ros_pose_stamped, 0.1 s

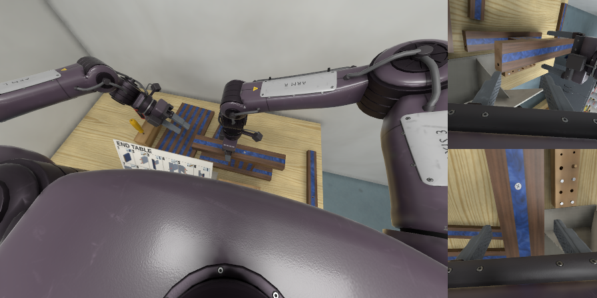R 388 58 224, -1 0 -100, -100 0 1, 92. L 384 256 307, 0 -71 -71, 1 -71 71, 62. Base. Camera 115 19 793, 42 11 -90, 25 -97 0
right_pose: {position: {x: 0.3882, y: 0.0585, z: 0.2240}, orientation: {x: 0.706, y: -0.708, z: -0.003, w: 0.003}}
right_gripper: {position: 0.0917}
left_pose: {position: {x: 0.3838, y: 0.2558, z: 0.3071}, orientation: {x: 0.924, y: 0.002, z: -0.002, w: 0.382}}
left_gripper: {position: 0.0618}
base: {forward: 0.0000, left: 0.0000, turn_left: 0.000}

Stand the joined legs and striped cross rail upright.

right_pose: {position: {x: 0.3878, y: 0.0585, z: 0.2034}, orientation: {x: 0.706, y: -0.708, z: -0.003, w: 0.003}}
left_pose: {position: {x: 0.3836, y: 0.2557, z: 0.3072}, orientation: {x: 0.924, y: 0.002, z: -0.002, w: 0.382}}
base: {forward: 0.0001, left: 0.0000, turn_left: 0.000}
